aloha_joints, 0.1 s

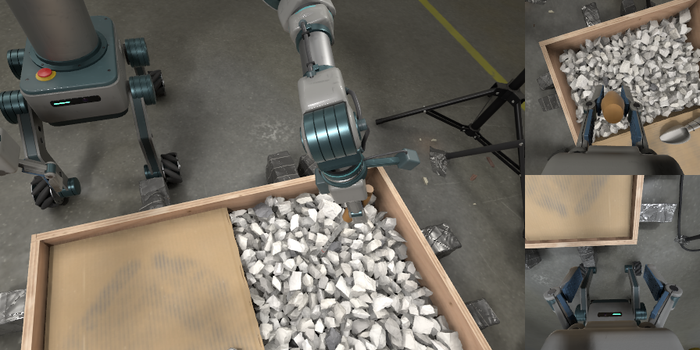R joints 87 20 -71 103 -121 101 -106, 522 -27 482, 0 0 -100, 0 -100 0, 96. L joints 90 50 -63 67 43 -80 -93, 692 536 479, 17 44 -88, 94 -34 1, 28. Torso joints 20. Camera 884 248 981, -50 22 -83, 29 95 8
[1.566, 0.877, -1.104, 1.162, 0.746, -1.395, -1.616, 0.30, 1.519, 0.347, -1.244, 1.790, -2.115, 1.767, -1.849, 1.00, 0.020]

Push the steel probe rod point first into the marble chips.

[1.560, 0.868, -1.108, 1.148, 0.746, -1.387, -1.618, 0.00, 1.520, 0.346, -1.244, 1.789, -2.115, 1.768, -1.849, 1.00, 0.020]
